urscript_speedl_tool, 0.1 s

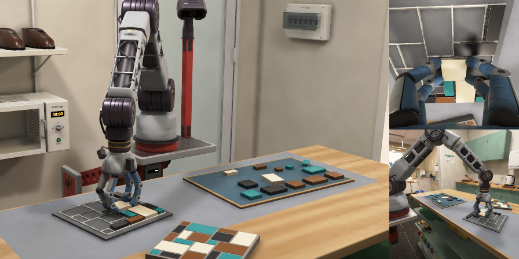R -190 541 1382, 0 100 0, 68 0 74, 41, tips 18 -29 146, 18 28 146, -18 28 146, -18 -29 146. Camera 570, 1 23 97, 100 -2 0

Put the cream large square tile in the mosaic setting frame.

speedl(in_tool([0.000, 0.000, 0.006, 0.00, 0.00, 0.00]), a=5)
rq_move(201)
set_thumb([0.000, 0.000, 0.000])
set_index([0.000, 0.000, 0.000])
set_middle([0.000, 0.000, 0.000])
set_ring([0.000, 0.000, 0.000])
